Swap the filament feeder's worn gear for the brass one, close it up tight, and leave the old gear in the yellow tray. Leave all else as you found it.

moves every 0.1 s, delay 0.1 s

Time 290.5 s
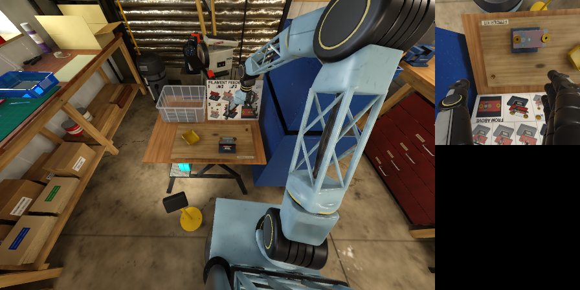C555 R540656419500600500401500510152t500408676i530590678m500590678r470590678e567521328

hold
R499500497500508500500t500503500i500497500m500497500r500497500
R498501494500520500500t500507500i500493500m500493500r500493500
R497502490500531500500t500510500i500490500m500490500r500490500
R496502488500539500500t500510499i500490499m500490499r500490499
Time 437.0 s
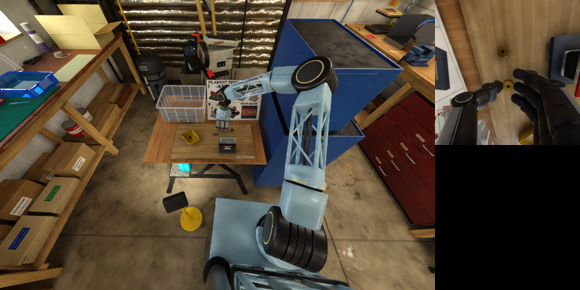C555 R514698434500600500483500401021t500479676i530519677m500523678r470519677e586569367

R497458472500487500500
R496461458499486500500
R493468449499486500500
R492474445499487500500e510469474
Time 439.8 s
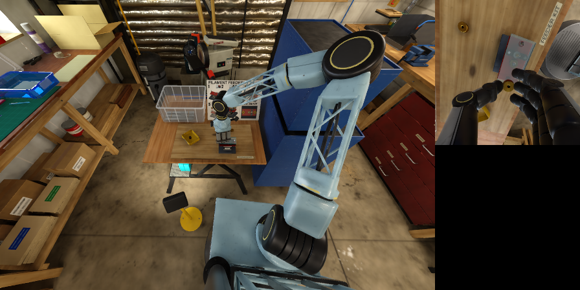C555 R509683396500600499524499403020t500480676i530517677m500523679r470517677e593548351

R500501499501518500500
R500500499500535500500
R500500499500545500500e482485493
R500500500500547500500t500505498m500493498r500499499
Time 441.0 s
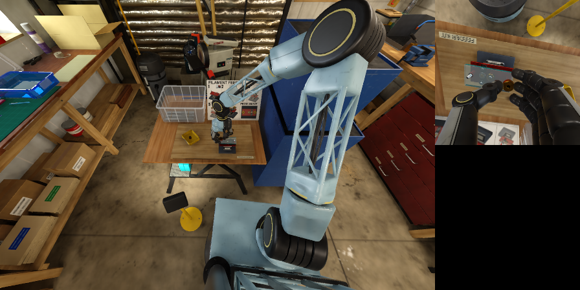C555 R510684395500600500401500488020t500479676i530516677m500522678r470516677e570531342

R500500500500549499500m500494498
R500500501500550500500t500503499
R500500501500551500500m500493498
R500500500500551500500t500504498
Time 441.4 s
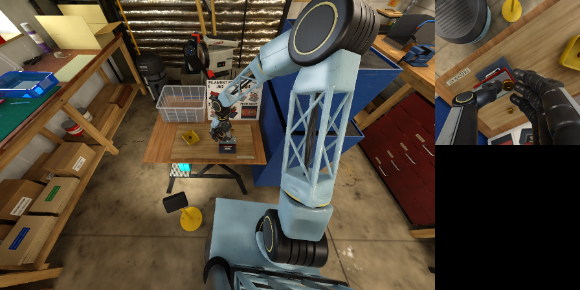C555 R510684395500600500425500566020t500478676i530517677m500522678r470517677e560527338

R500500500500551500500t500506498
R500500500500551500500t500507498i500499500m500493498r500499500e479496492
R501500500500552499500t500508498m500492498
R501500501500552499500
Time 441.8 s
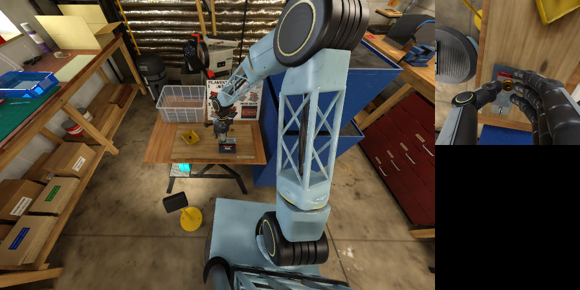C555 R509683395500600500492500600020t500478676i530517677m500522678r470517677e550525334

R500500501500552500500
R501500501500551500500t500506498m500494498
R501500501500551499500t500505498i500501500m500495498r500501500
R501500501500552499500t500504499i500502501m500496499r500502501e479499493
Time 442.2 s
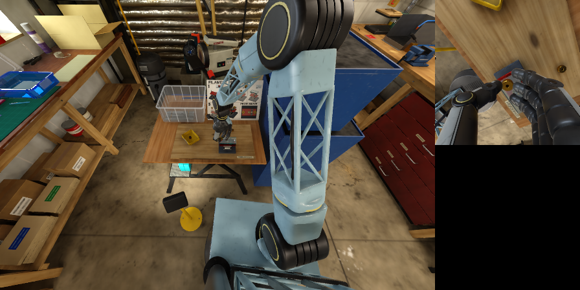C555 R509683395500600499564501577020t500478676i530516677m500521678r470516677e540523331

R501500500501552499500
R502500500501551499500t500505498i500501500
R501501500500551500500
R501501501500552500500t500505498
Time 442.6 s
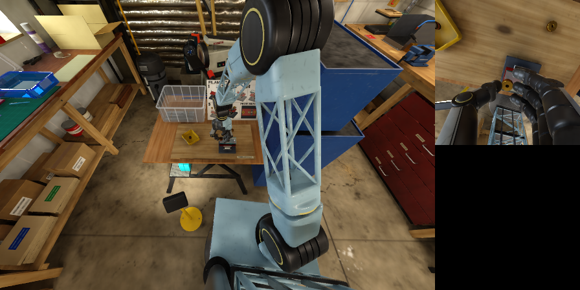C555 R509683395500600500600500510020t500477676i530518677m500521678r470518678e531523327

R502501500500552499500
R501500499500551499500t500507498i500499500m500496499r500499500
R501500500500551499500t500508498m500495499e479503494
R501501500500552500500
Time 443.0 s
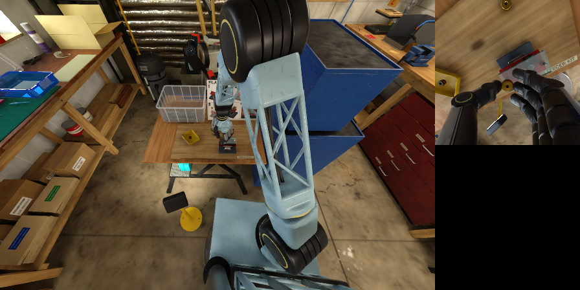C555 R509683395500600500578500437020t500477676i530517677m500521678r470517678e521524324

R501501500500540500500t500507498
R501500499500519499500t500505498m500495498
R502501499500505499500t500503499i500501500r500501500
Rt500502499m500496498r500502500
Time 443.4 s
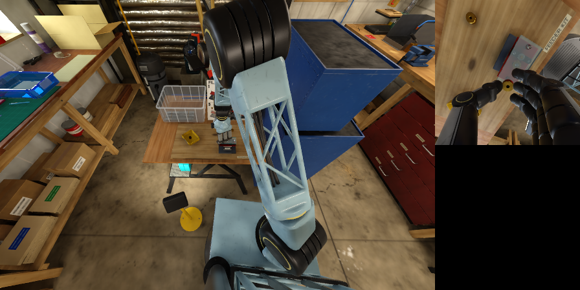C555 R509683395500600500541500409020t500478676i530517677m500522678r470517678e515525322

Ri500502500m500497499
Rt500502500i500501500m500499500r500501500
Rt500501500i500499500m500500501r500499500
Rt500500499i500499500m500501500r500499500
Rt500500499i500501500r500501500
Rt500499500m500501500
Rt500499500i500502500m500502500r500502500
Rt500495500i500505500m500505500r500505500
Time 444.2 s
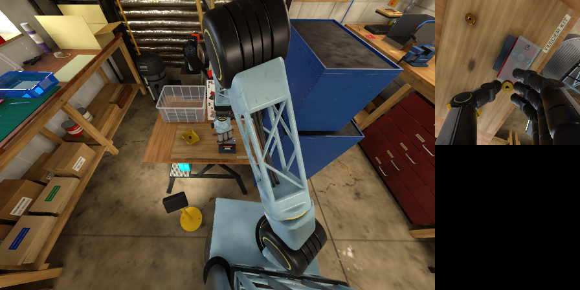C555 R509684395500600500541500409023t500476676i530518677m500522678r470519678e515525322

Rt500492500i500508501m500507500r500509501
Ri500508501m500505500
Rt500497500m500502500r500505500
hold
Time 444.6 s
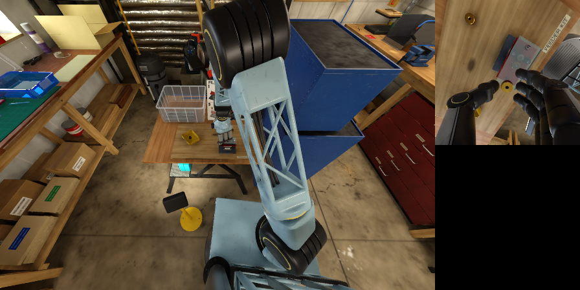C555 R509684395500600500541500409036t500470676i530525678m500528678r470526678e514525322

hold
R500498500i500501500
R500497500
R500497500500489500500
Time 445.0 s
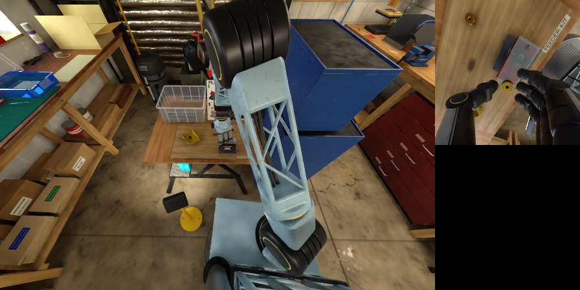C555 R509683395500600500541500409037t500469676i530528678m500529678r470528678e515525321

R500499500500468500500
R500500500500453500500
R501499500499449501500
R500499500499448501500
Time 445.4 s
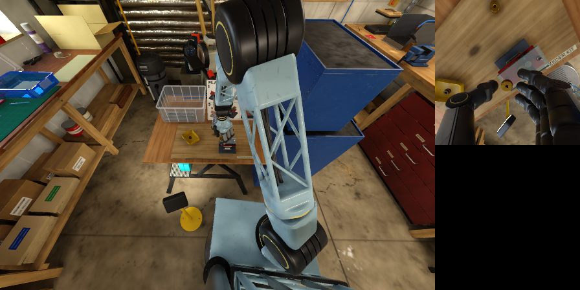C555 R509683395500600500580500440037t500469676i530528678m500529678r470528678e519524323

R500500500500448500500
R500500499500448500500
R500500499500449501500
R501500500500449501500
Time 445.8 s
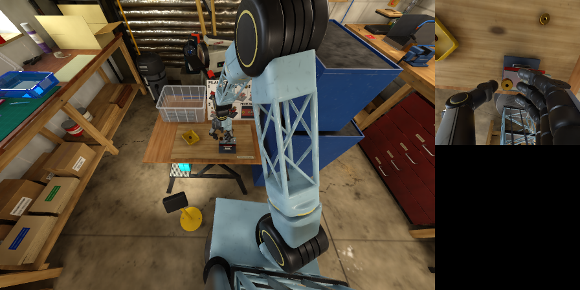C555 R509683395501600500599499514037t500469676i530528678m500529678r470528678e529523326

R501500500500448500500e526500509
R500500500500448500500
R500500501500449501500
R500500500499449501500
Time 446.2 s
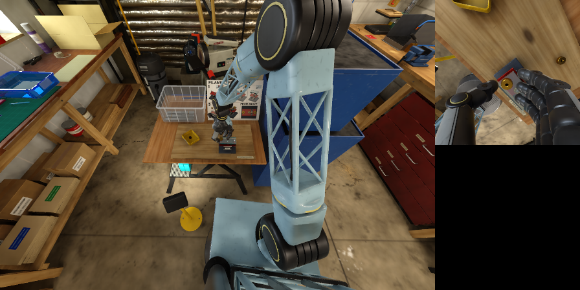C555 R509683395500600500561500580037t500469676i530528678m500529678r470528678e539523329

R500500500499448500500
R500500500500448500500
R500500500500449501500
R500499499500449501500
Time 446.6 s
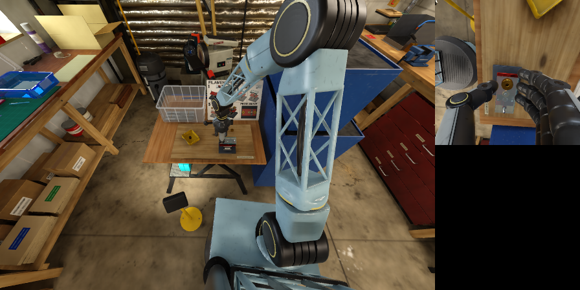C555 R509683395500600500487500599037t500469676i530528678m500529678r470528678e548524333

R501500500500448500500
R500500500500448500500
R500500500500449500500e526509510
R501500500500451500500
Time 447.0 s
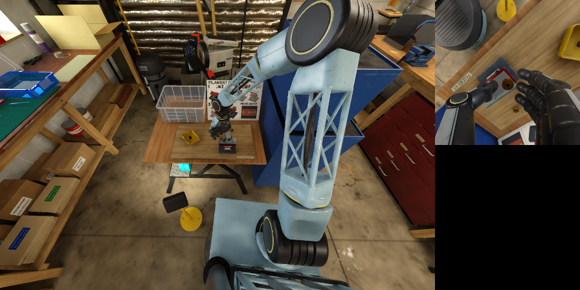C555 R510683395500600500421500562037t500469676i530528678m500529678r470528678e557526336

R501500500499451500500
R500500500499451500500
R500500500500451501500
R500500500500451501500
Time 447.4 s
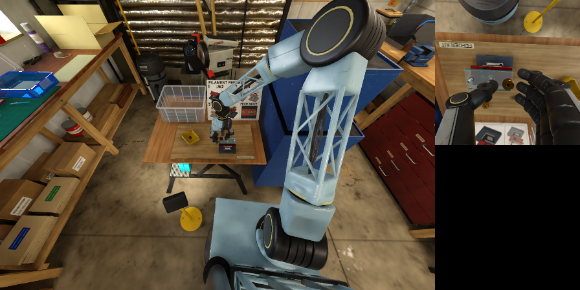C555 R510683395500600500400500492037t500469676i530528678m500529678r470528678e568530340

R500500500500451500500
R500501500500451500500e524516511
R500502499500452500500
R501502500500453500500
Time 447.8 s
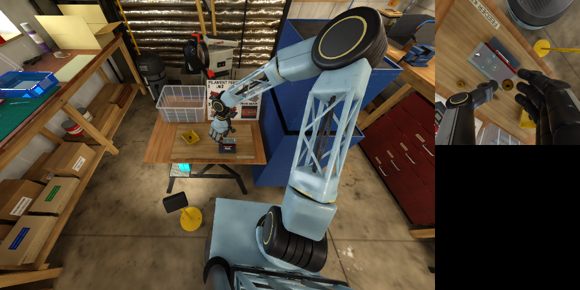C555 R509683395500600500425500434037t500469676i530528678m500529678r470528678e578536345

R500502500500453500500
R500502500500462500500t500504500i500497500m500496500r500497500
R500501500500481500500t500506500i500495500m500494500r500495500e511510505
R500501500500495500500t500506500i500495500m500494500
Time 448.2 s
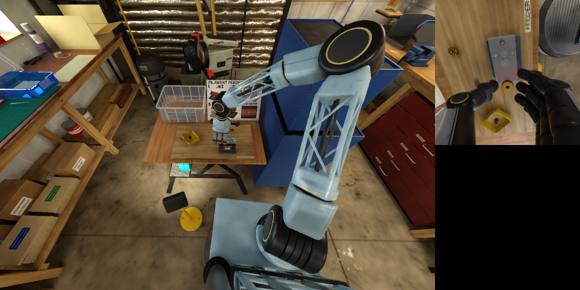C555 R509684395500600500485500401033t500470676i530527678m500527678r470527678e587542348

Rt500506500i500495500m500494500r500495500
R500500500t500505500i500495500m500495500r500495500
Rt500502499i500499500m500499499r500499500
Rt500504498i500499499m500497498r500499499
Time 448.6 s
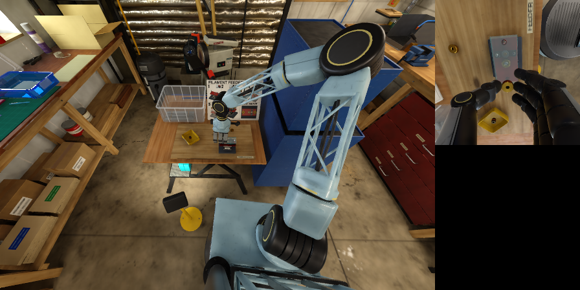C555 R509684395500600500486500401022t500476676i530521678m500522679r470521678e588544349

Rt500508497i500498499m500495498r500498499
Rt500511496i500496498m500494498r500496498
Rm500494498r500497499
R500499499500509500500i500497499m500492498r500497499
R500499499500528500500
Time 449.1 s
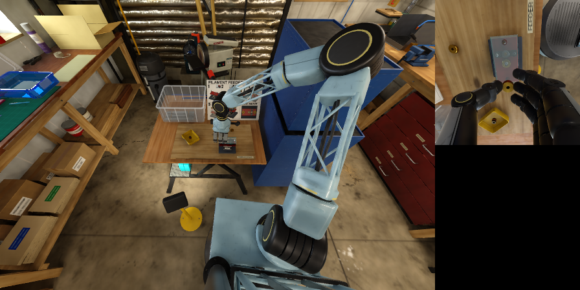C555 R509684395500600500486500401020t500479675i530518676m500522678r470518676e588544349

R499499499500542500500
R500500499500547500500t500509497i500499500m500491498r500499500
R500500499500548500500
R499499499500548500500
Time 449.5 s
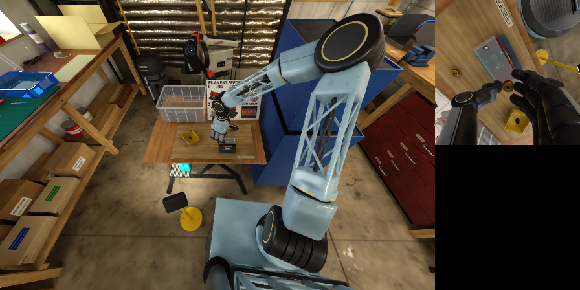C555 R510684395500600500438500422020t500479675i530516676m500522678r470517676e581538346

R499499500500549500500t500509497i500499500m500490497
R500499500500549500500e477488492
R500500500500549499500r500499500
R500500500500550499500
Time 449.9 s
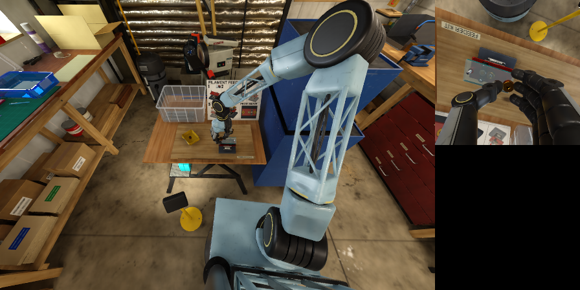C555 R510684395500600500401500483019t500479675i530515676m500522679r470516676e571532342

R500499501500550500500
R500500501500550500500
R500500501500550500500e478493492
R500499501500551499500t500508498
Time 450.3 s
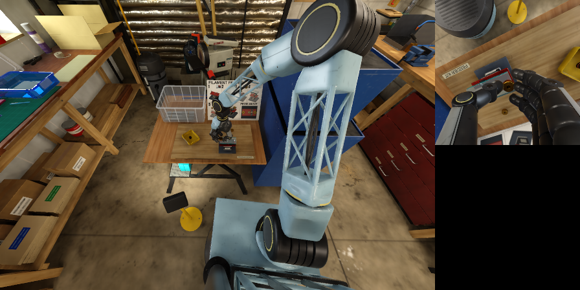C555 R509684395500600499416500555019t500480675i530515676m500522679r470515676e560528338

R501500501500552499500r500501500
R501500501500552499500t500507498i500501501
R502500501501552500500t500506498m500492498r500501501
R502500501500552500500t500505498i500501501m500493498r500501501e480497492
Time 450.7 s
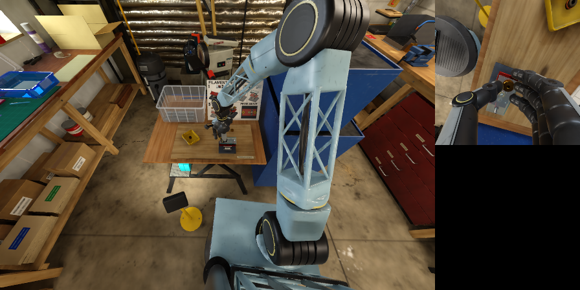C555 R509684395500600499478501598020t500479676i530515676m500522679r470516676e550525334

R502500501500552499500i500501500r500502501
R502500501500552499500t500504498i500501500m500494498
R501500500500552499500m500494498
R501500500500552500500t500506498m500493498
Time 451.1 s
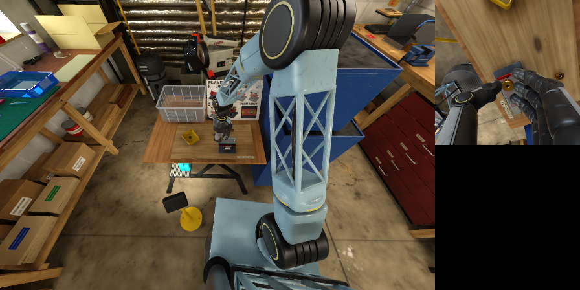C555 R509684395500600500553500585021t500478676i530517677m500522679r470517677e541523331

R501500501500551500500t500509497i500499500m500492498r500499500e481499494
R501500501500551499500t500511496i500498499r500498499
R502500501500552499500
R501500501500552499500
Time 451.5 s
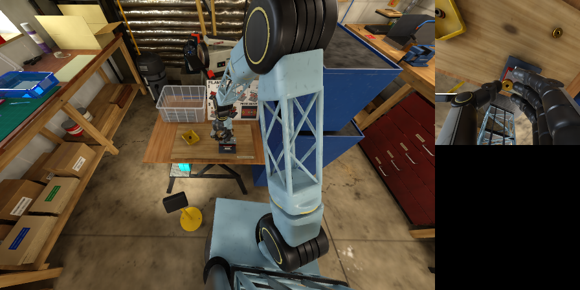C555 R509684395500600499597501523020t500477676i530516677m500520678r470517677e531523328

R502501500500552499500t500510497
R502501500500552499500m500492497
R502501500500552499500t500509497e480503493
R502501500500552500500
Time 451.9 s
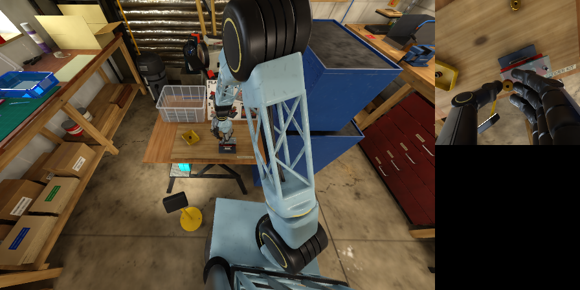C555 R509684395500600500590500457019t500478675i530515676m500521679r470516676e521524324

R502500499500543500500
R501500499500523499500t500507497
R502501499500507499500t500507498i500501501
hold
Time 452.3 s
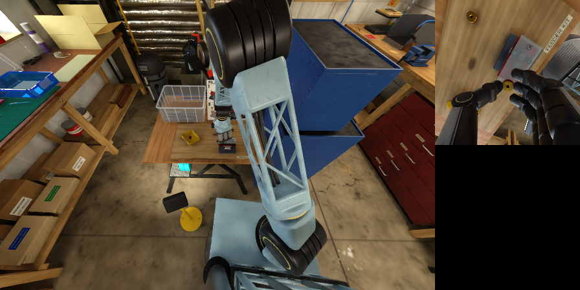C555 R509683396500600500542500409019t500479675i530515676m500522679r470516676e515525322

hold
Rt500505499m500495499
R501501499t500501500m500499500
Rt500500499m500501500r500501500
Rt500499500i500501500
Rm500501499r500502500
Rt500499500i500502500m500501500r500502500
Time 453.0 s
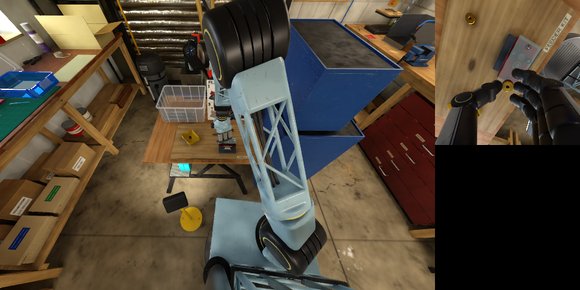C555 R509684395500600500541500409022t500477676i530517677m500523679r470517676e514525322

Rt500496499i500504499m500504500r500505500
Rt500492499i500509500m500506500r500508501
Rt500491500i500509501r500508502
Rt500495500r500506501
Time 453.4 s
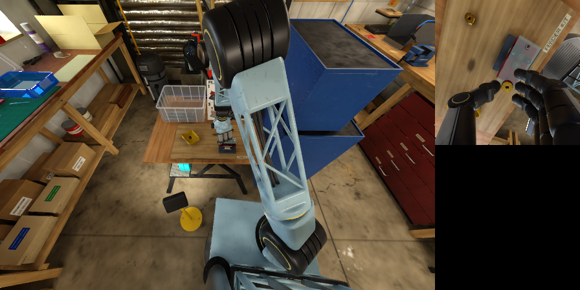C555 R509684395500600500541500409032t500472675i530523677m500527678r470523677e514525322

Rt500499501r500504501
Ri500502501
R500499500
R500497500
R501497500500492500500
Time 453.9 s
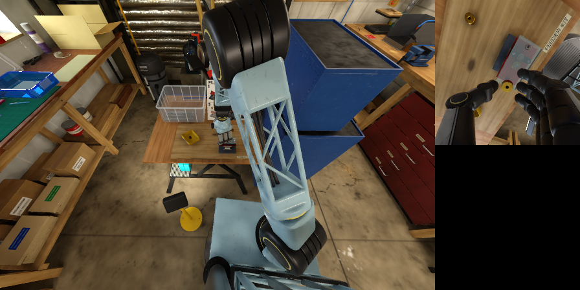C555 R509684395500600500541500409036t500469676i530528678m500529678r470528678e514525322

R501498500500472500500
R501499500499455500500
R500499500499449500500
R500500500500448501500
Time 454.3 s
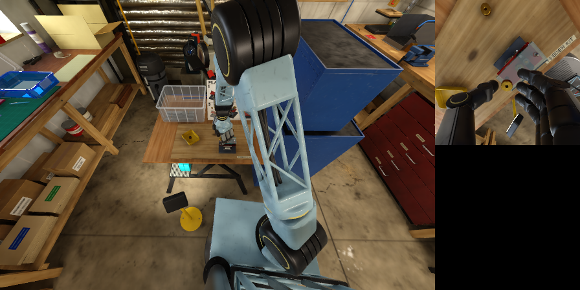C555 R509683395500600500572500430036t500469676i530528678m500529678r470528678e519524323

R500500500500448501500
R500500500500449500500
R500500500500449500500
R500500500500448501500
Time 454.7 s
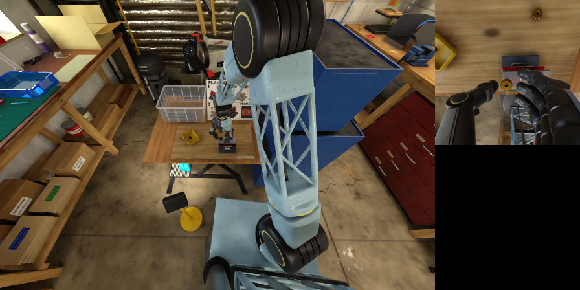C555 R509683395500600500600500491036t500469676i530528678m500529678r470528678e528523326

R501499500500448501500e526499509
R500499500500449500500
R500500500500449500500
R500500500499448501500
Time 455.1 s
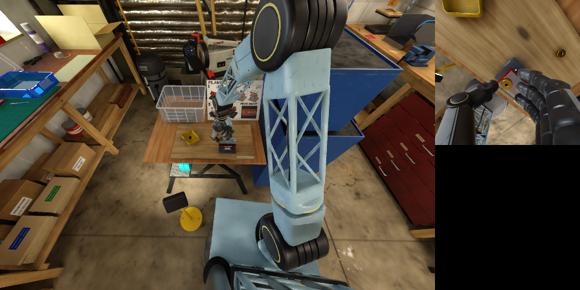C555 R509683395500600500571500570036t500469676i530528678m500529678r470528678e537523329

R501500500499448501500
R501500500500449500500
R500500499500449500500
R500500500500448500500e526505509
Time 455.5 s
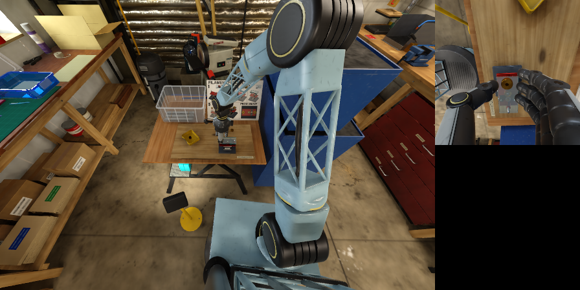C555 R509683395500600500501500600036t500469676i530528678m500529678r470528678e547524333

R500500500500448501500
R500500500499449501500
R500500500500449500500
R500500501500450500500
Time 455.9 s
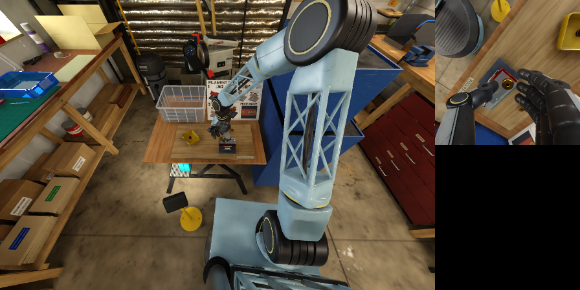C555 R509683395500600500438500578036t500469676i530528678m500529678r470528678e557526337

R500500500500451500500
R501500500500451500500
R500500500500451500500
R500500500499451500500e527514511
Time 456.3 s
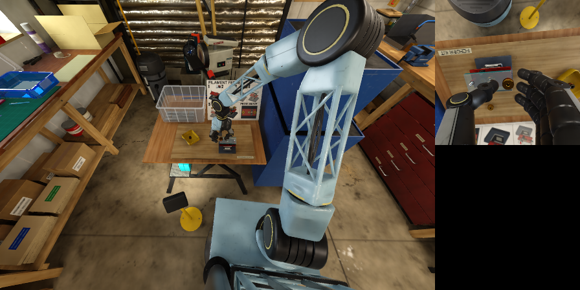C555 R510683395500600500400500505036t500469676i530528678m500529678r470528678e567530340

R500500500499451500500
R501501500500451500500
R500502499500452501500
R500502500500453501500
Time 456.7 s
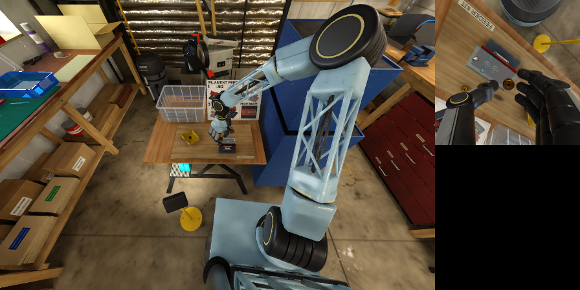C555 R509683395500600500423500437036t500469676i530528678m500529678r470528678e577535344

R501502500500453500500e524518511
R500502500500459500500t500503500i500497500m500497500r500498500
R500502500500477500500t500506500i500494500m500494500r500495500
R500501500500493500500
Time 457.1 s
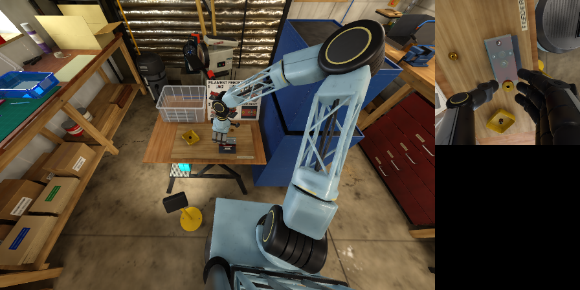C555 R510684395500600500473500404036t500469676i530528678m500529678r470528678e587543349

Rt500506500i500494500m500494500r500495500
Rt500505500i500495500m500495500r500495500
Rt500503499i500498499m500498499r500499500
Rt500506498i500498499m500497499r500498499
